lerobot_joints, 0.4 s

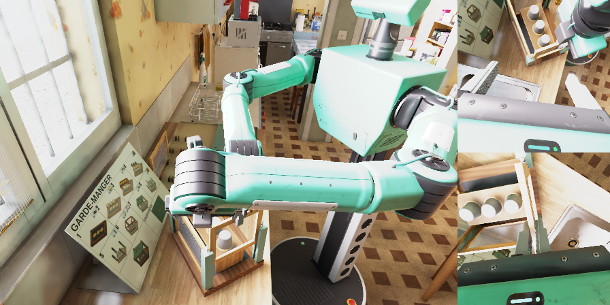R joints 88 -8 -90 59 -92 89 62, 628 166 266, 0 0 -100, -11 99 0, 7. L joints 95 29 -86 47 -59 100 89, 746 235 404, -22 -47 -85, -91 41 1, 110. Torso joints 850. Base. Camera 896 623 837, -37 -74 -56, -90 43 4
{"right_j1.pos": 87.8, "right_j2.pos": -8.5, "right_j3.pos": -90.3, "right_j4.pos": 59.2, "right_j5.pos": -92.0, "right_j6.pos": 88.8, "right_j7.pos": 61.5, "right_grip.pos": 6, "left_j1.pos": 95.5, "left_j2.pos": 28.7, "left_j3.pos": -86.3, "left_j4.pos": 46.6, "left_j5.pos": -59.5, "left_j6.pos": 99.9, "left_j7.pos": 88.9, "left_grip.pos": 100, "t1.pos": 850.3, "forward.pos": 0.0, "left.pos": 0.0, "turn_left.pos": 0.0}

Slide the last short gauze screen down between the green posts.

{"right_j1.pos": 83.2, "right_j2.pos": -8.9, "right_j3.pos": -93.3, "right_j4.pos": 57.8, "right_j5.pos": -94.6, "right_j6.pos": 84.4, "right_j7.pos": 61.0, "right_grip.pos": 0, "left_j1.pos": 95.5, "left_j2.pos": 28.7, "left_j3.pos": -86.3, "left_j4.pos": 46.6, "left_j5.pos": -59.5, "left_j6.pos": 99.9, "left_j7.pos": 88.9, "left_grip.pos": 100, "t1.pos": 850.4, "forward.pos": 0.0, "left.pos": 0.0, "turn_left.pos": 0.0}
